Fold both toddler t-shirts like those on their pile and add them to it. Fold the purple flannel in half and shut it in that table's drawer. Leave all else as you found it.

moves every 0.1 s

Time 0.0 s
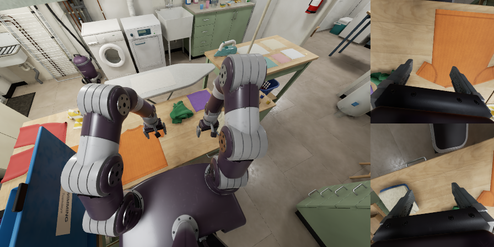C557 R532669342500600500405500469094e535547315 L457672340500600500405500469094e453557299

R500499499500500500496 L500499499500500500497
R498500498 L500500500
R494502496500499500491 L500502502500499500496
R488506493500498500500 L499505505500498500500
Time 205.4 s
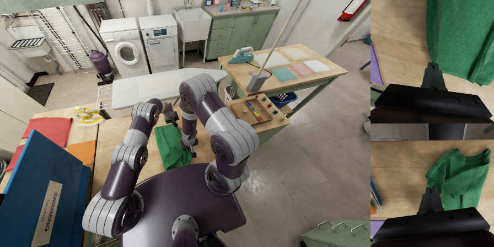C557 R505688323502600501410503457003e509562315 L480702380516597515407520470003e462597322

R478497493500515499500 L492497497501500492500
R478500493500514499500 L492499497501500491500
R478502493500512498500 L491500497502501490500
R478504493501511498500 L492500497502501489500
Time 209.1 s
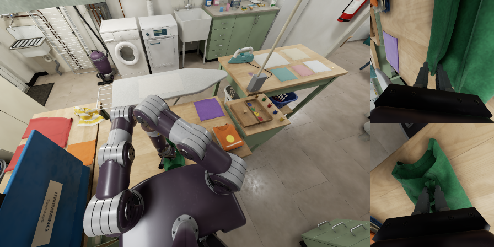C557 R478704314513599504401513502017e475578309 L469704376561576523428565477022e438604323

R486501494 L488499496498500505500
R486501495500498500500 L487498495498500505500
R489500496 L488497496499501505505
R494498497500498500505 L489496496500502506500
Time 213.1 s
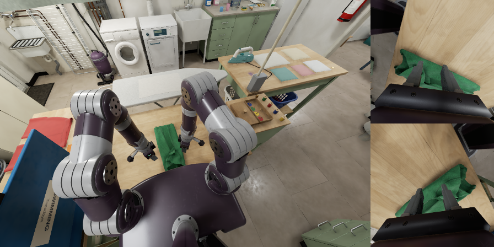C557 R500688326492600497479496402046e511562318 L452688312515599499440509579046e444563301

B485494499
B473490498
B467488497
B472490498
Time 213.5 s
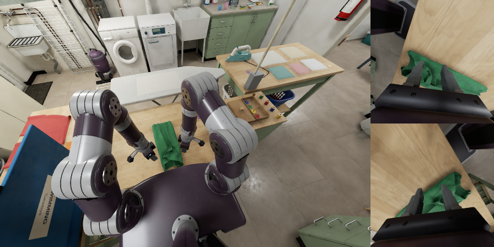C557 R501688326492600497478496402046e512562316 L453688311515599499440510579046e445562300

B485495499
hold
hold
hold
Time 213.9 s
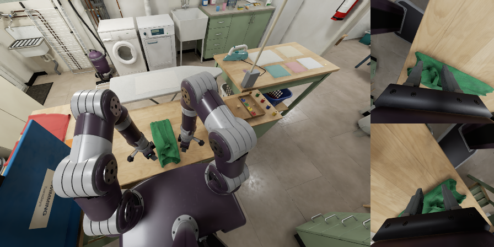C557 R500689327492600497479496402046e511563318 L452689312515599499440510579046e444563301

hold
hold
hold
hold
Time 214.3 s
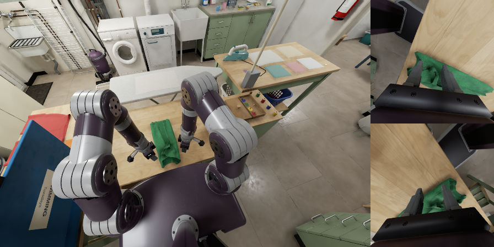C557 R500688327492600498479496402046e511562318 L452688312515599500440509579046e444563302

hold
hold
hold
R501499498500498501500 L505500500501498499493
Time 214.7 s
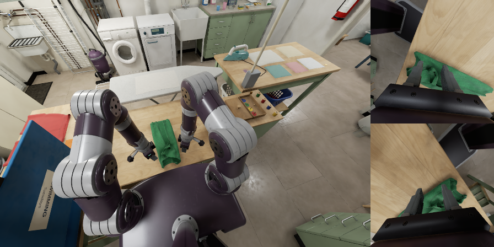C557 R500688326492600497479496402046e511562318 L452688312515599499440510579046e444563301

R502499499500496502500 L511501503501497499486
R503499499500495503500 L518503506501496499500
R504499500500495503500 L523505508501496499494
R505500499500495503500 L528506511502495498500
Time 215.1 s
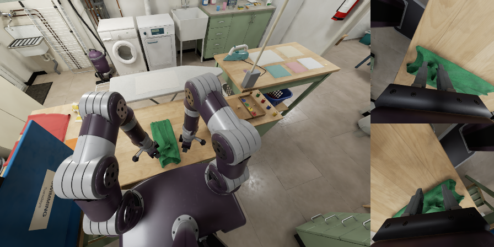C557 R501688327489599496485495401046e514563317 L459690314516599501436509576026e449565301

R505500499500495503500 L530507512502496498493
R504499498500495502500 L529507512502496498500
R503499498500495502500 L526507511502496498493
R503499498500495503500 L520508510502496498500
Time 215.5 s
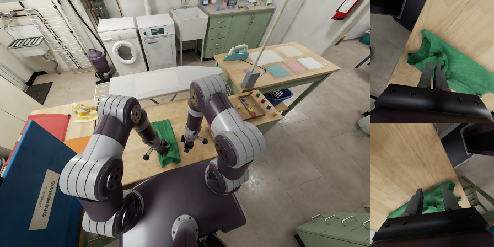C557 R503688326486599495492494400046e517563316 L470693320518598505432509572012e457569302

R503499498500495503500 L514509507501496498500
R502500498501495502500 L507511505501496498500
R500501498501495500500 L503513503501497499497
R500501498501496500500 L500515501
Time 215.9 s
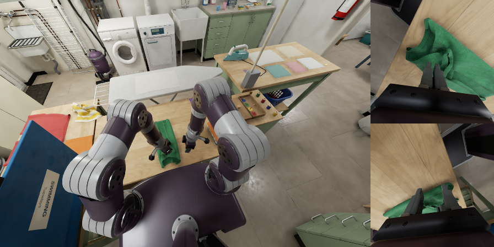C557 R503689326483598495500495400046e519564315 L474699322520598507428510569008e459574303

R500501497501496500500 L500515501500499500500
R501501497501495500500 L500512501500498500500
R501501497501495500500 L500508502
R500501497501496500500 L498505503500499500500
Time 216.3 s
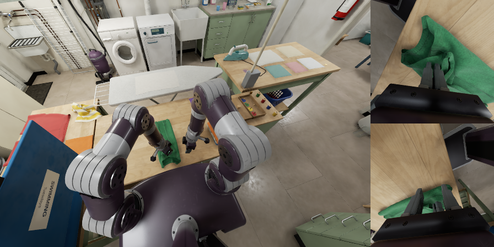C557 R504689325483598495507496400046e520565314 L474704323519598507427510567008e460580304

R499502496501496500500 L495502505500500500503
R499502495500496500500 L492500507500500501503
R498501496501497500500 L489500509500500501497
R498501495501497500500 L487500511
